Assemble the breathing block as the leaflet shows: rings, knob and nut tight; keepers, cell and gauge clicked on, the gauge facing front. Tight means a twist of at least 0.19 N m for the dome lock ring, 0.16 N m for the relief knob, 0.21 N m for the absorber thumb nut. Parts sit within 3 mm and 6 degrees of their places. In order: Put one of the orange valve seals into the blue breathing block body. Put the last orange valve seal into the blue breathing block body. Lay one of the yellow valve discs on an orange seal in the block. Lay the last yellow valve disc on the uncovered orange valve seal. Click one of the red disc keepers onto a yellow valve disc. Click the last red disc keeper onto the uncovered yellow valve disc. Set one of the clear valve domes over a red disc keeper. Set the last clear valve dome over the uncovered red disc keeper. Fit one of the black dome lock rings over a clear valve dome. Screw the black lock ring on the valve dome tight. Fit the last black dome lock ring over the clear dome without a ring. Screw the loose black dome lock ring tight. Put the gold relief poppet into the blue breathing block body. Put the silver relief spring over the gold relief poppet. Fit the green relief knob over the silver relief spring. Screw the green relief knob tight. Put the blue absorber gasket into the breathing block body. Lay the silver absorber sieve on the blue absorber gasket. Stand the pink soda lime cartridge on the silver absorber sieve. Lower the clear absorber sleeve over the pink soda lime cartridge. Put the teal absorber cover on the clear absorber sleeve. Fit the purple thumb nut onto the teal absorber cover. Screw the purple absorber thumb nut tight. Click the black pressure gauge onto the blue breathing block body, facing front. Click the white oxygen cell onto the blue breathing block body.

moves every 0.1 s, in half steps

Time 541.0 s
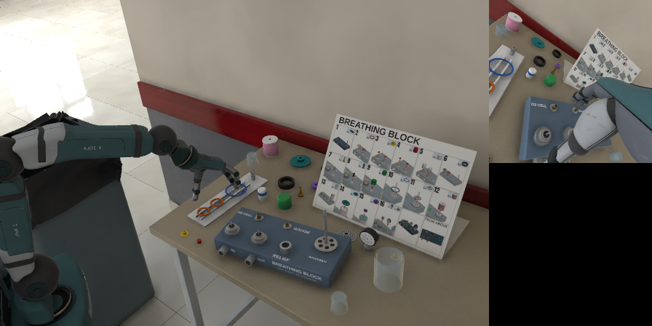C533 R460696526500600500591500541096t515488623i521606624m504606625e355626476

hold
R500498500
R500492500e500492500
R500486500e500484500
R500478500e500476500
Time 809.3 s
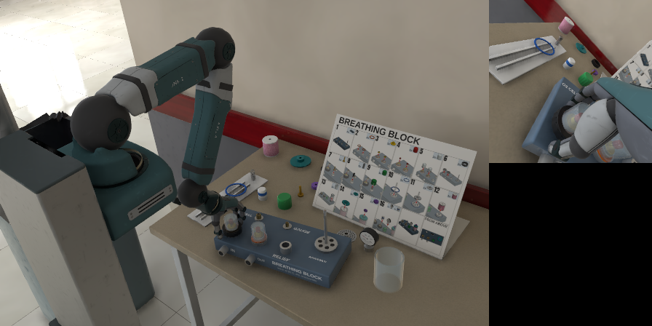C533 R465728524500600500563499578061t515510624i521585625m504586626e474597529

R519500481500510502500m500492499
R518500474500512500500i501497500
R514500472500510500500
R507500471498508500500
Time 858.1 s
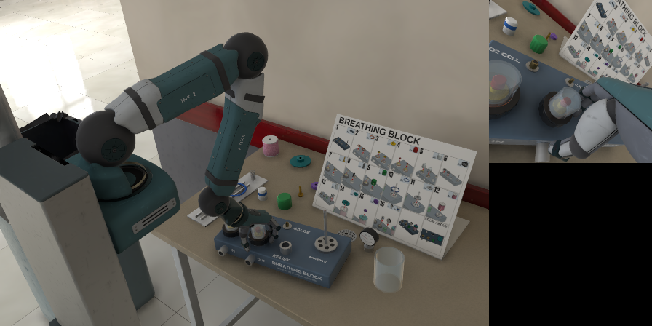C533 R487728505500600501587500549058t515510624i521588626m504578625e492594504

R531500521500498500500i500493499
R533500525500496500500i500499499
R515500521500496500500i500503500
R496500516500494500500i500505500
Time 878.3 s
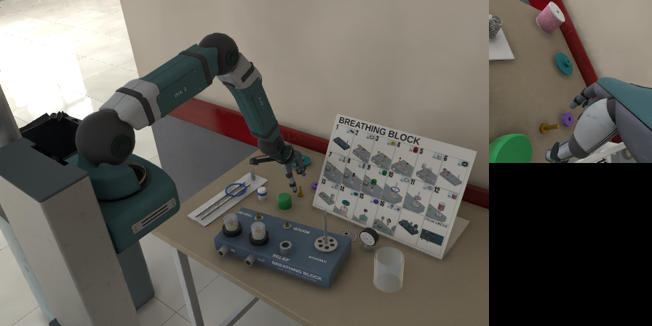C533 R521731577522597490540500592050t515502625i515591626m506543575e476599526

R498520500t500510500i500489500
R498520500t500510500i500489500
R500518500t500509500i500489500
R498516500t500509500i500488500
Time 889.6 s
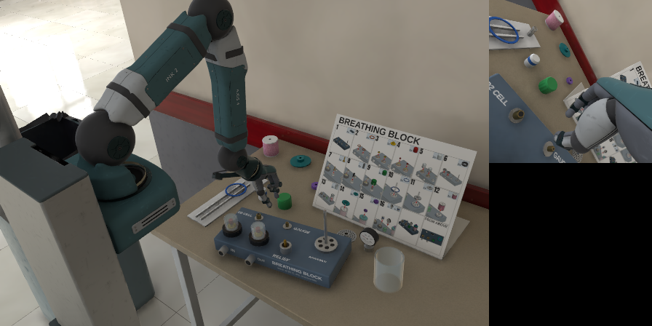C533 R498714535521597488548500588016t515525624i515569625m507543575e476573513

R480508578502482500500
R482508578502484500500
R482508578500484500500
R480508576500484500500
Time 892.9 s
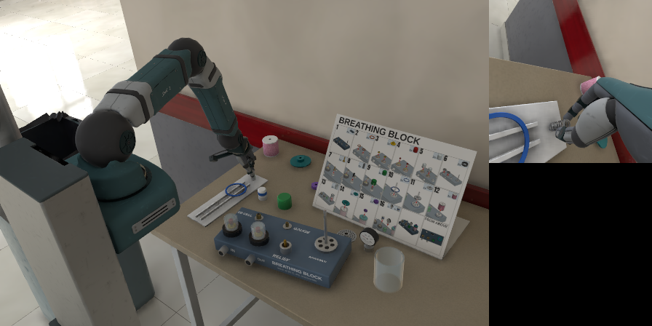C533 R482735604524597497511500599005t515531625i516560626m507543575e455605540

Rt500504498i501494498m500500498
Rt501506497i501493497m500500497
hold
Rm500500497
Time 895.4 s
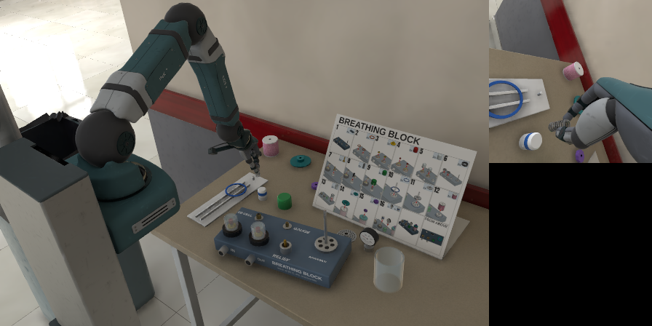C533 R488717581524597495521500598005t515531624i516558625m507545565e459582532

R522490424498512500500
R524490425498512500500
R522490424500514500500
R520490424500514500500
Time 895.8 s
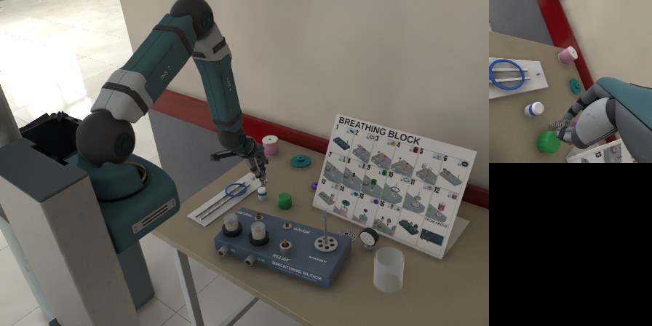C533 R493715565523597493531500595005t515532624i516558625m507545565e464577526

R520490422498514500500
R520488422498514500500
R522488424500516500500
R522490422500516500500
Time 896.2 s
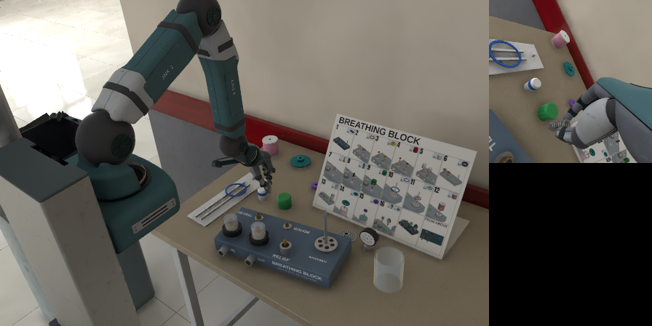C533 R497712549522597491541500591005t515532624i516558625m507545565e470573520

R522492422498516500500
R522492422498518500500
R522490422500518500500
R520492422500518500500
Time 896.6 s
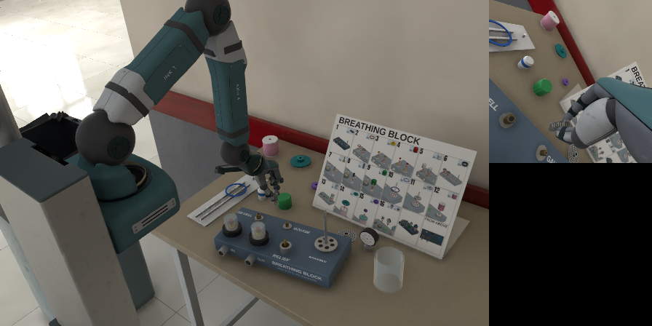C533 R501710535521597488551500586005t515532624i516558625m507545565e475570512

R518494422500520500500t501507499
R514496421500520500500
R511498419498520500500
R507502418498520500500
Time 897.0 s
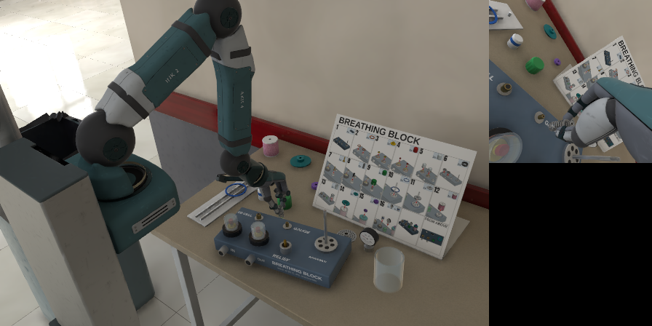C533 R504709517518597485564500577004t516532625i516558625m507545565e481569503

R505504418498520500500
R503504428498518500500
R503506440500516500500
R502512458500512500500
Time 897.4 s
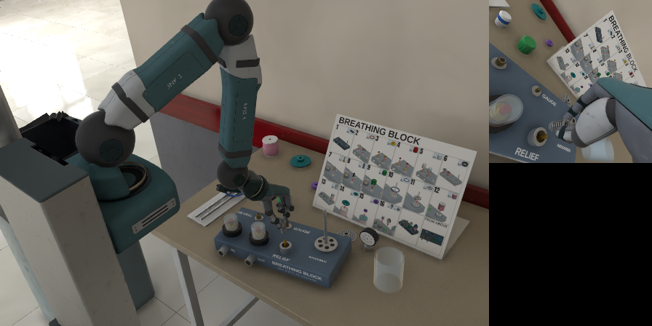C533 R504711503516597483573500568004t516532625i516558625m507545565e487571495

R502514474
R502510488498502500500
R501504496
hold
hold
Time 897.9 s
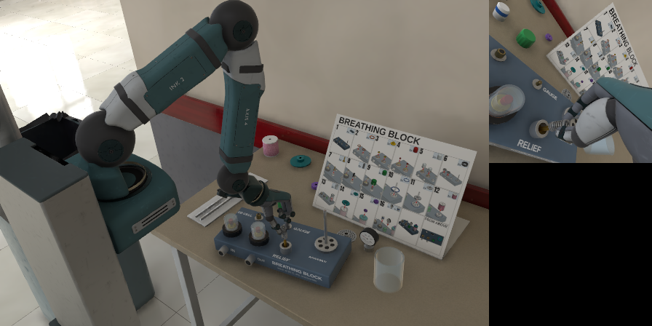C533 R504713500516597482574500567004t516532625i516558625m507545565e489573493

hold
R500502498
R500504498
R502506498
R502506498
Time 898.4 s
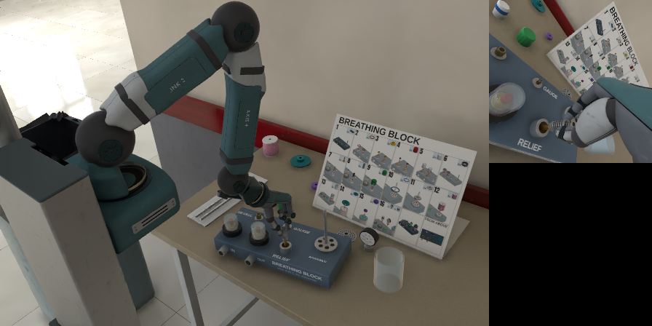C533 R505713500516597482575500567004t516532625i516558625m507545565e490574493

R500508500
R498508500
R500510500
R500512500t501507498i500495499
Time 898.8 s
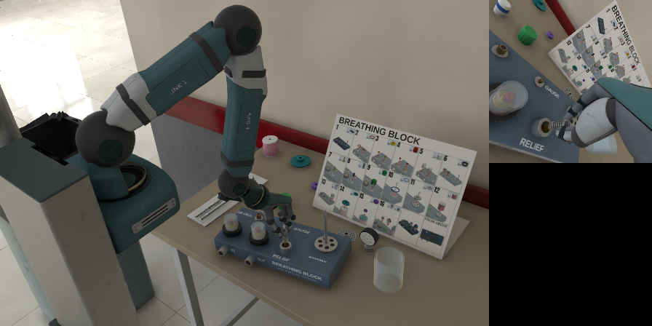C533 R505715500516597482575500567004t516532625i516558625m507545565e491576494

R500512500
R500510500
R500510500
R500512500
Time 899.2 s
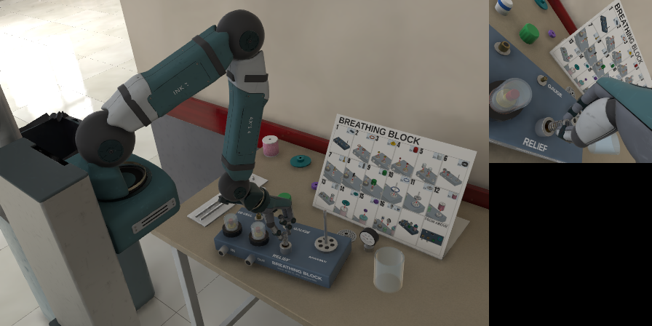C533 R504718500516597482575500567004t516533624i516559626m507545565e492579494

R500512500
R498512500
R498510500
R500510500
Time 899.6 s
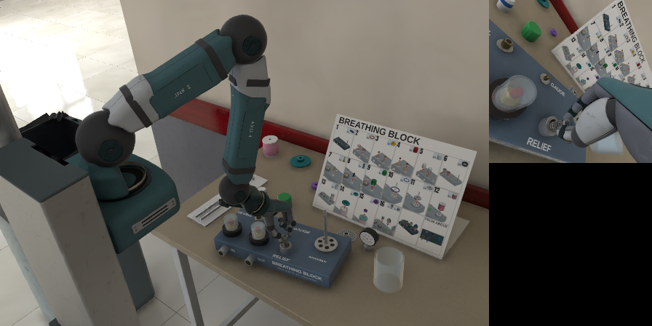C533 R504720500516597482575500567004t516533624i516559626m507545565e493582495

R500510500
R500510500
R500508500
R500506500t500505499i501493498
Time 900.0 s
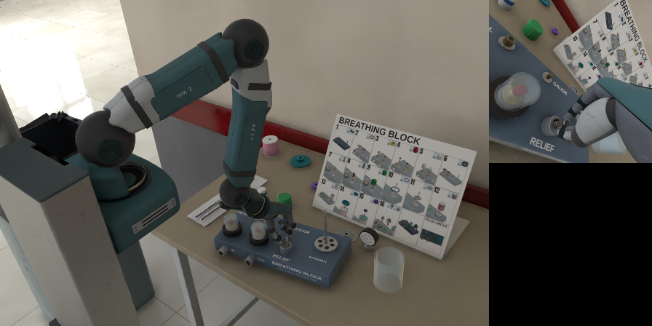C533 R504722500516597482575500567004t516533624i516559626m507545565e494584495

R500506500
hold
R500502500
hold
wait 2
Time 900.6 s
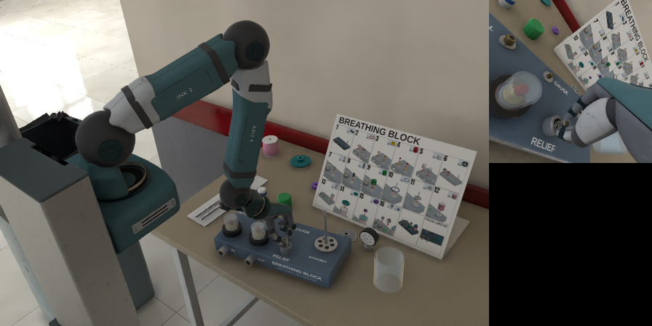C533 R504723500516597482575500567004t516532625i516558626m507545565e494585495

R500500502t500505499i501495499
Rt500502500i500498500
Rt500499500i500501500
Rt500497500i499503500
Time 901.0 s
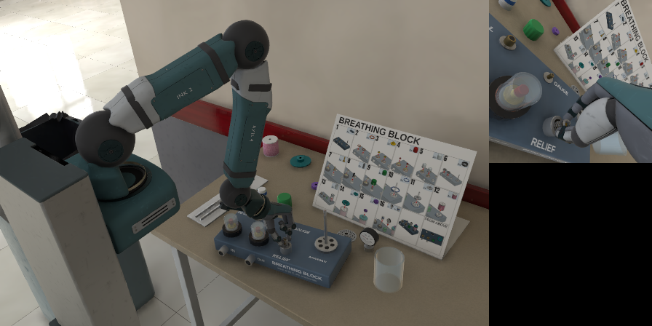C533 R504723500516597482574500567006t516531625i516559626m507545565e494585495

Rt500495499i499505499
Rt500490499i500512499m500499503
Rt500494500i500509500m500499504
Rt500497500i500506500
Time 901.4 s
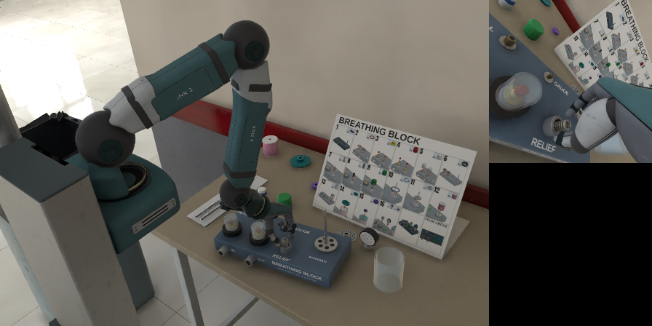C533 R504723500516597482574500567018t516524624i515569625m507544568e494585495

Ri500501500
R502498500m500500502
R502492500t500497500i500503500
R500480502502504502500m500500502
R500472510506504503500t500494500i500506500m500500502
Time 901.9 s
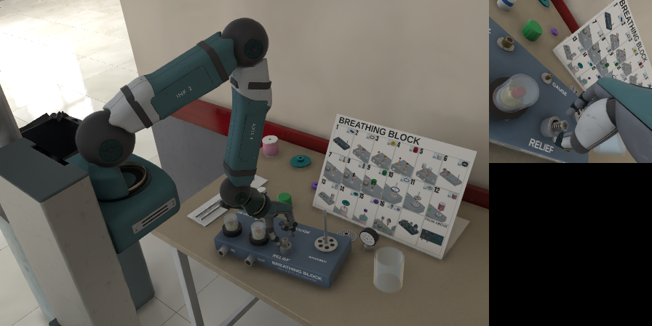C533 R504721501515597482575501566021t515522624i515572625m507544571e493582495

R505472535505500505500t500493500i500507500m499500504
R505478557507496505500t500495500i500505500
R505488572507494505500t500492500i500507500
R506498578507492505500t500495500i500504500
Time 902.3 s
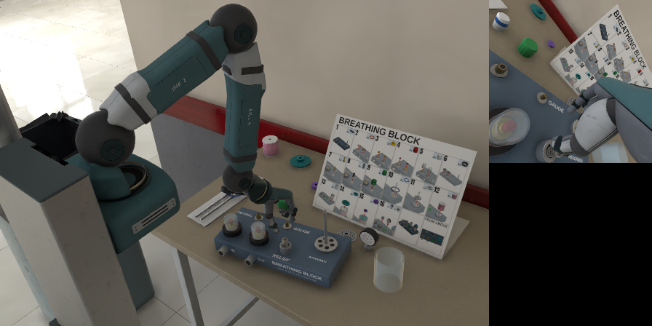C533 R505717509512598486574500567029t515516624i515578625m506544574e488576500

R504504576505492507500t500493500i500507500
R504508576505494505500i500504500
R506510578507494505500t500495500i500505500
R504514578507496505500
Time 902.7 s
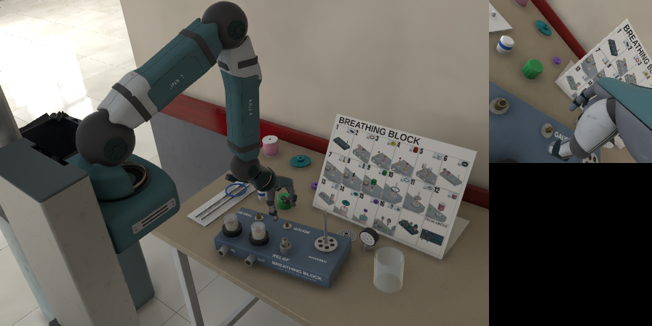C533 R506718527508599491571500571041t515509624i515585626m506544575e483577508

R504514576507496505500
R504516576505498505500i500501500
R504518576505498507500t500499500i500501500
R504518576507498505500t500499500
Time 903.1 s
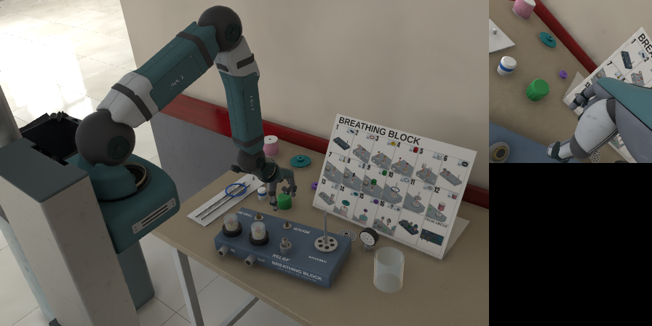C533 R507721541505600495569501572044t515506624i515587626m506544575e480582515

R504518576507500505500i500501500
R505520574505500505500
R503528571503498505500
R500538565504496503500
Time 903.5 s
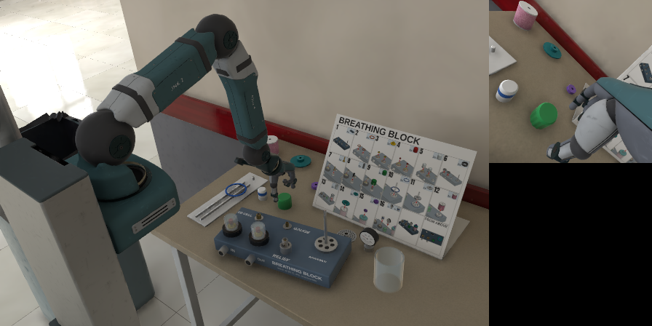C533 R508726557500600499569501573045t515506624i515588626m506544575e477588522

R497546544502496500500
R498548524
R498540510
R498530502
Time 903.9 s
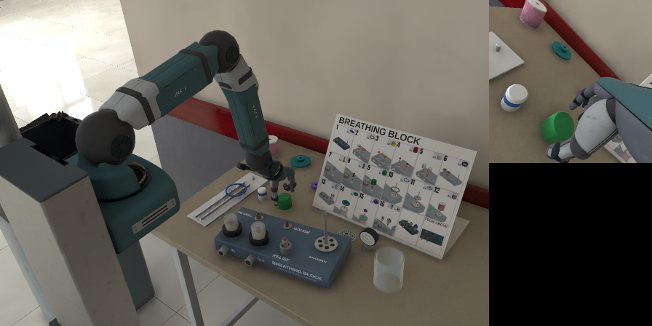C533 R508736565499600500567501574045t515506624i515588626m506544575e477598525

R498516500
hold
hold
hold
R502500500t500505500i500496500
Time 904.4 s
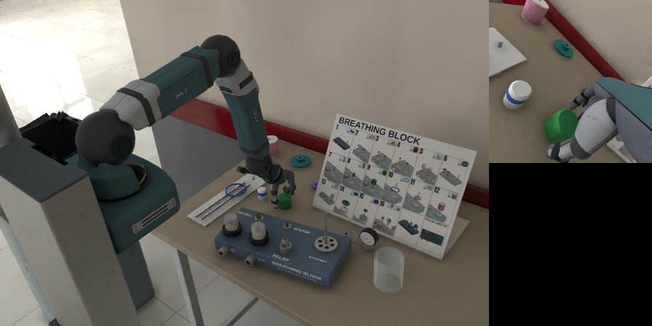C533 R507738565499600500567500574045t515506624i515588626m506544575e477600526

R504500501
Ri500496500
Rt500504500i500495500
Rt500504500
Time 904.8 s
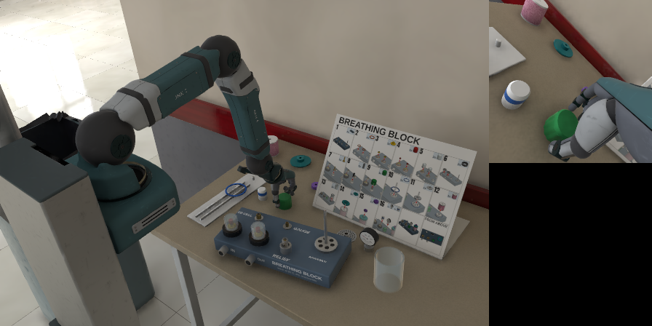C533 R508739566500600500567500574038t515510624i515583626m506544575e477601525

Ri500495500
Rt500503500i500495500
Rt500503500i500495500
Rt500504500i500495500
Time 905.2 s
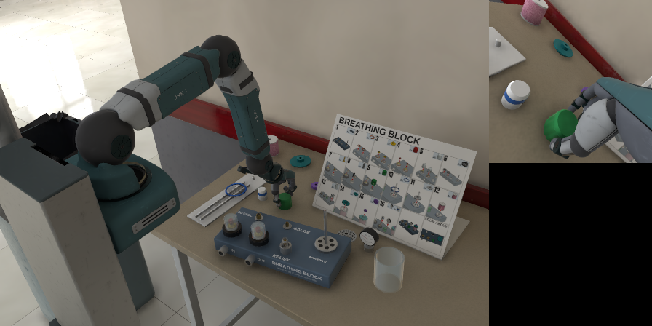C533 R508739566500600500567500574031t515514624i515577626m506544575e477601525

Rt500504500i500495500
Rt500504500i500494500
Rt500499500i500494500
Rt500503499i500496499m500500499
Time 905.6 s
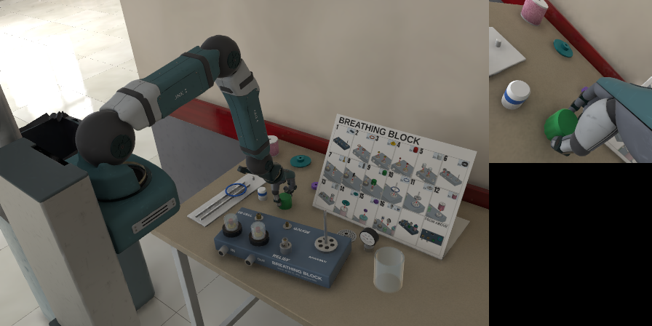C533 R508738566500600500567500574027t515516625i515573626m506544575e477601525

Rt500508499i500493498m501500497
Rt501511498i501493498
Rt501510499m500500497
Rt501510499i501491499m500500497
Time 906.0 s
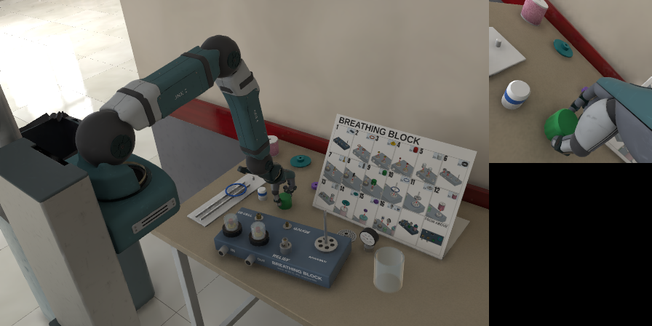C533 R508739566500600500567500574025t515518624i516573625m506544571e477601525

Rm500500497
Rm500500497
hold
Rm500500497
R500498500
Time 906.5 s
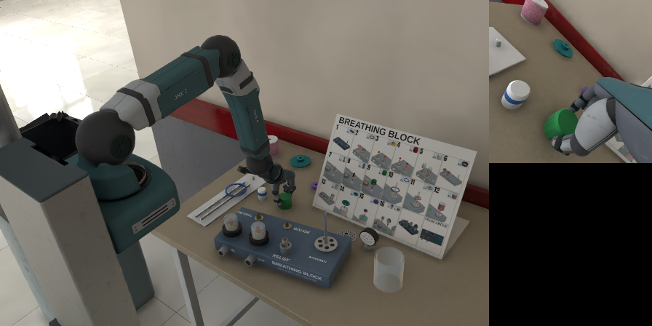C533 R508739566500600500567500574025t515518624i515573626m506544568e477601525

R500494500
R500490500m500500497
R500486498
R500476498
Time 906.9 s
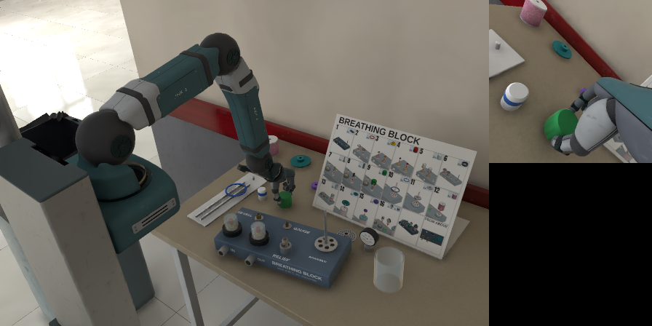C533 R508737566500600500567500574025t515518624i515573626m506544565e477599525

R501464496m500501499
R499446492500502500500
R498434484
R499438465500504500500
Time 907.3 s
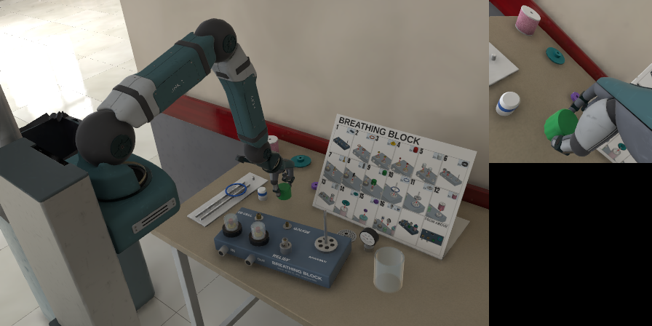C533 R508726564500600500568500574026t515518624i515573626m506545563e476588523

R500448447500508500500
R500464435500510500500
R499476429500512502500
R499482425500514502500
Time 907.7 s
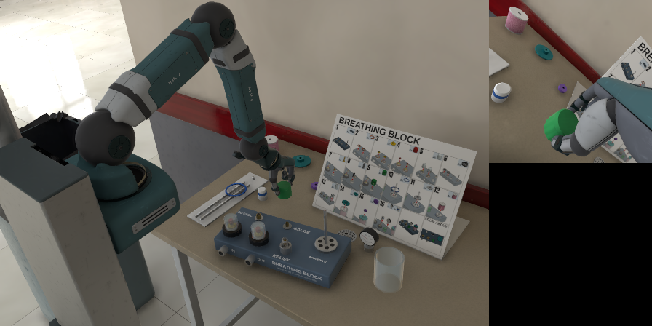C533 R508717551500600500573500569026t515518624i515573626m506545563e477579516

R498484423500514500500
R498484423498512500500
R498482423498514500500
R500482423500516500500
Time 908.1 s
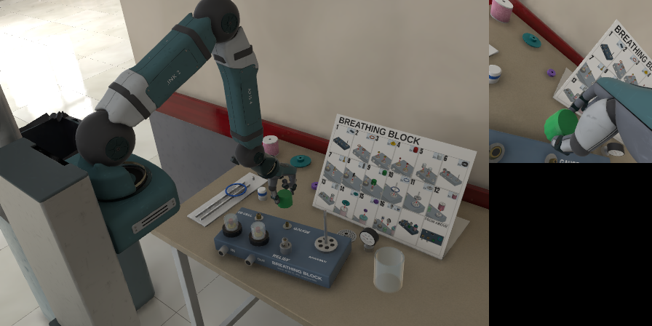C533 R508714537500600500578500562026t515518624i515573626m506545563e480573509

R500486423500516500500
R498490421498516500500
R494492420498516502500
R492494420500518500500
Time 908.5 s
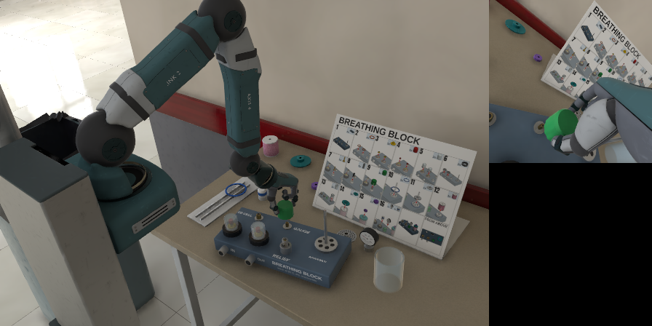C533 R507711519500600500586500551026t515518624i515573626m506545563e484570500

R490496422500518500500
R489500429498516500500
R491500440498514500500
R493502452500512500500
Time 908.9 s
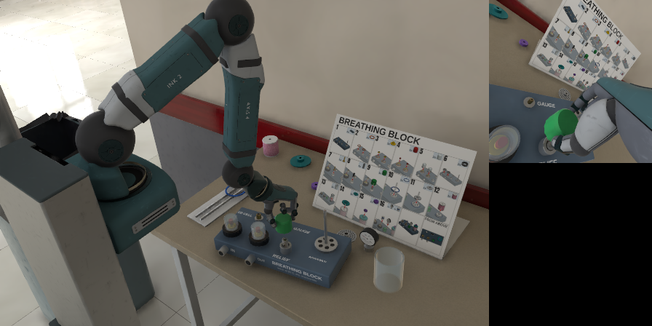C533 R505711504500600500592500540026t515518624i515572626m506545563e488570492

R495502467500508500500
R499510482
R501518492
R500524498
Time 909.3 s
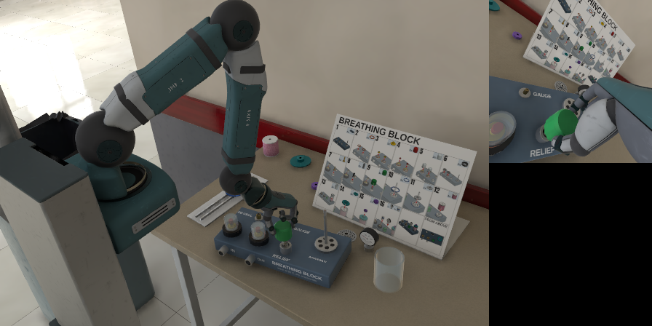C533 R504713500500600500593500537026t515518624i515572626m506545563e490573490

R500526500500500500500
R500524500
R500520500
R500512500
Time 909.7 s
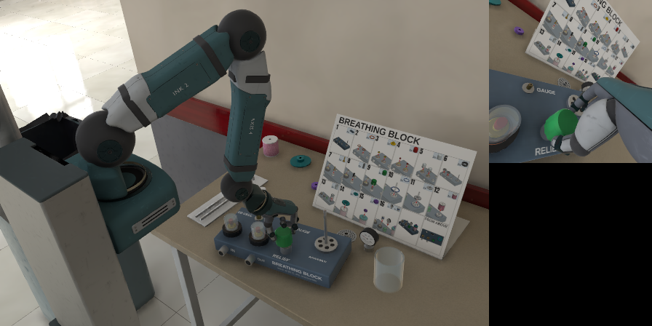C533 R504717500500600500593500537026t515518624i515572626m506545563e493578491

hold
hold
hold
R502502500t499509499
R504506501
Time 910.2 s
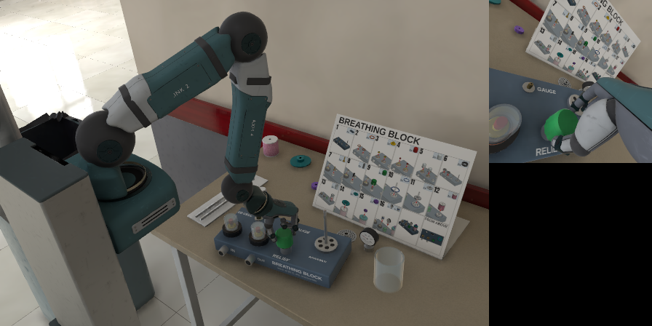C533 R504719500500600500593500537026t515518624i515572626m506545563e493579491

R502506500
R500506500
R500504500
R502504500
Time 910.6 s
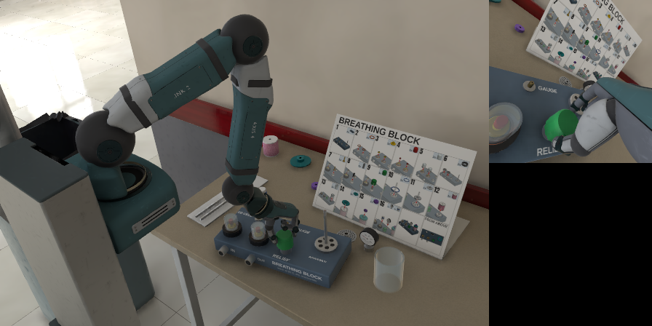C533 R505720500500600500593500537026t514518624i515572626m506545563e494581491

hold
R500500500t502509499
hold
hold
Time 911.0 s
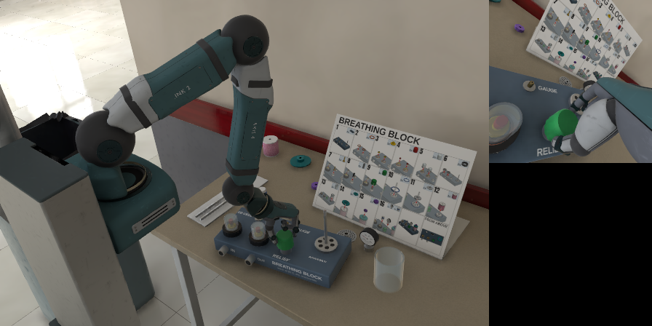C533 R505720500500600500593500537026t515518624i515572626m506545563e494581491

hold
R502500500
hold
R502502500
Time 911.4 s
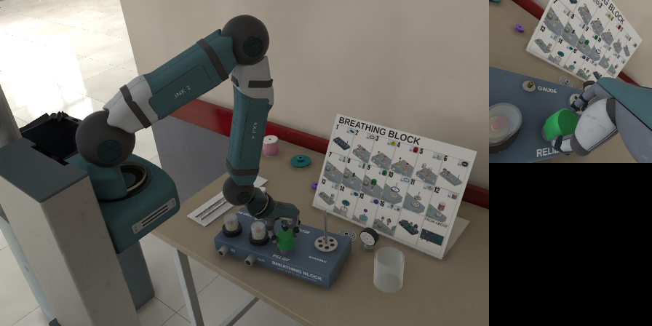C533 R505720500500600500593500537026t515518624i515572626m506545563e494581491

hold
R500502500
R500504500
R500504500
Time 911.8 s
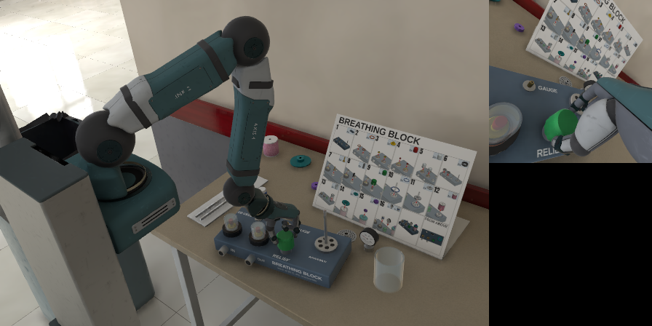C533 R505721500500600500593500537026t515517624i515572626m506545563e494581492

R500504500
R500504500
hold
R500500500
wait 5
Rt501507499i501493499m500500501
Rt500498500i500502500m500500502
Rt499495500i500505500m500500503
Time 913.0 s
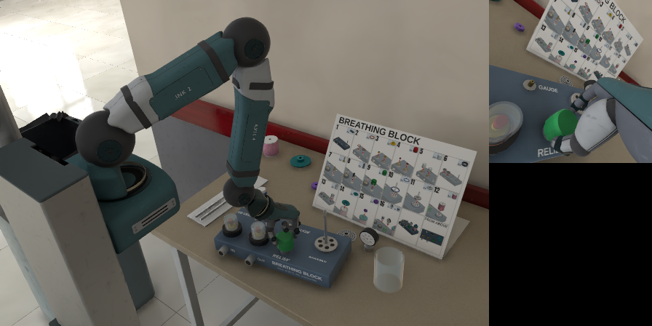C533 R505721500500600500593500537028t515516624i515573626m506545564e494582492

Rt494496500i505504500
Rt487500500i512500500m500500502
Rt482505500i517495500m500500502
Rt484507500i516493500
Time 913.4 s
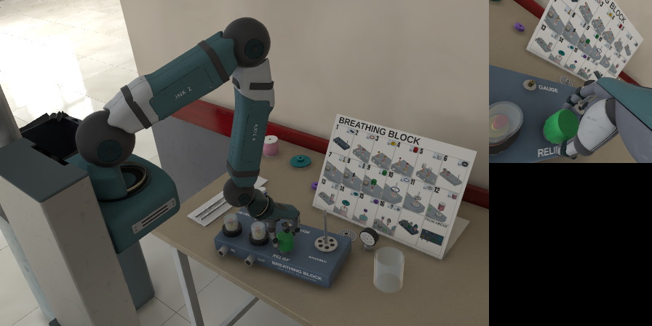C533 R505721500500600500593500537028t500515625i529573626m506545567e494582492

Rt492509500i508492500m500500502
Rt501511500i500491499
Rt507512500i495489498
Rt509508500i494491498m500500501
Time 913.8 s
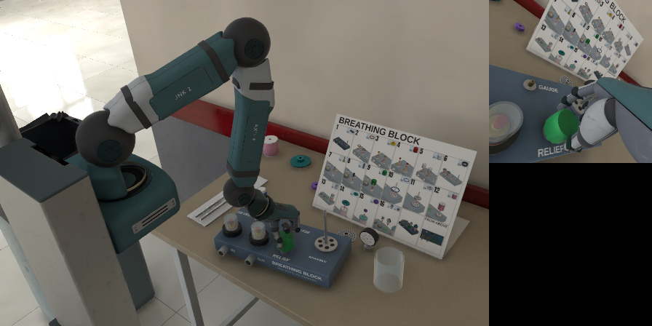C533 R505722500500600500593500537016t497524625i534566626m506545569e494582492

hold
Rt509505500i493493498
Rt510505500i492494498
Rt512505499i491494498
